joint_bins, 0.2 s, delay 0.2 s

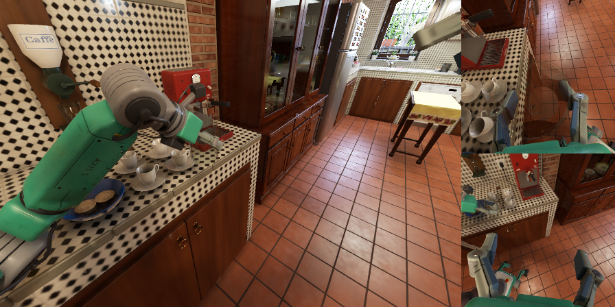R joints 161 79 77 124 -70 -85 -135, 365 -377 417, 70 26 -66, 18 -97 -19, 116. L joints 69 8 133 106 46 93 30, 548 -40 215, 55 -48 -68, -66 -75 0, 72. Torso joints 330. Base. Camera 132 -21 431, 84 -17 -52, -20 -98 0

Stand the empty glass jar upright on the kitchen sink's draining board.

128 128 128 128 128 128 128 255 128 128 128 128 128 128 128 110 128 122 94 102
